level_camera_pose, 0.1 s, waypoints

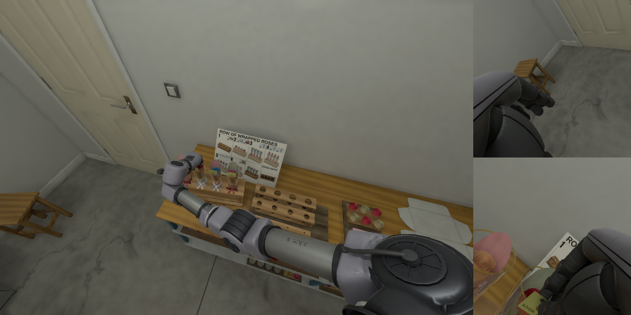R -205 707 496, 5 98 20, 16 -21 96, 0, tips 15 38 124, 21 52 126, 5 52 125, -11 41 61, -27 39 55. L -475 691 -131, 0 100 0, 74 0 -67, 96, tips 15 12 123, 26 -105 124, 5 -106 125, -16 -106 122, -40 -102 103. Base. Head -48 52. Camera 1024, 0 79 61, 100 0 0
R449677374505598520516479596000t500500500i500500500m500500500r500500500l500500500 L381673217500600500574500433096t500500500i500500500m500500500r500500500l500500500 B500500500 E500500

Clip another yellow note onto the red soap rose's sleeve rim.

Rt501503499i500497499m500499499l500499501
